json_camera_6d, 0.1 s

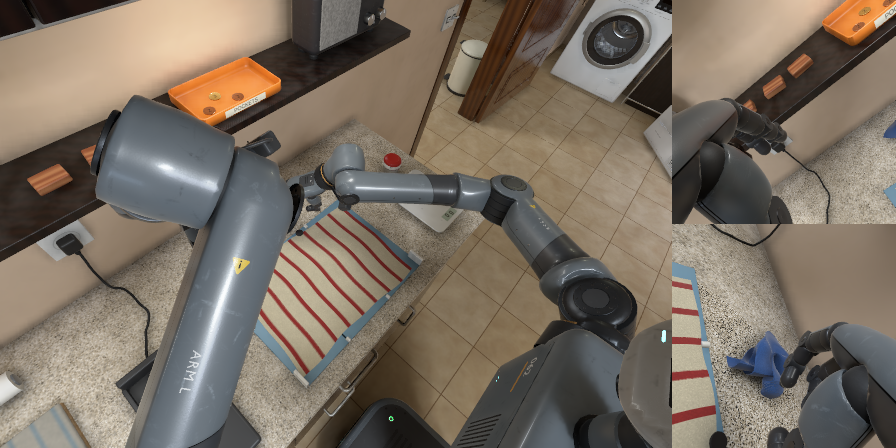R -99 -38 959, -13 46 88, -99 -4 -12, 20, tips 17 21 108, 26 72 109, 6 44 75, -13 40 67. L -199 -3 443, -9 57 82, 73 60 -33, 96, tips 17 13 122, 29 -106 124, 6 -107 125, -18 -107 121. Camera 901, 9 -57 -82
{"right": {"position": [-0.099, -0.038, 0.959], "rotation": [0.015, 0.889, -0.458, -0.992, -0.044, -0.119], "gripper": 0.020, "thumb": [0.017, 0.021, 0.108], "index": [0.026, 0.072, 0.109], "middle": [0.006, 0.044, 0.075], "ring": [-0.013, 0.040, 0.067]}, "left": {"position": [-0.199, -0.003, 0.443], "rotation": [0.678, -0.566, 0.470, 0.730, 0.597, -0.334], "gripper": 0.096, "thumb": [0.017, 0.013, 0.122], "index": [0.029, -0.106, 0.124], "middle": [0.006, -0.107, 0.125], "ring": [-0.018, -0.107, 0.121]}}

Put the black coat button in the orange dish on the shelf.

{"right": {"position": [-0.100, -0.026, 1.004], "rotation": [0.034, 0.854, -0.519, -0.994, -0.026, -0.107], "gripper": 0.021, "thumb": [0.017, 0.021, 0.108], "index": [0.027, 0.072, 0.109], "middle": [0.006, 0.044, 0.075], "ring": [-0.013, 0.040, 0.067]}, "left": {"position": [-0.199, -0.003, 0.443], "rotation": [0.678, -0.566, 0.470, 0.730, 0.597, -0.334], "gripper": 0.096, "thumb": [0.017, 0.013, 0.122], "index": [0.029, -0.106, 0.124], "middle": [0.006, -0.107, 0.125], "ring": [-0.018, -0.107, 0.121]}}
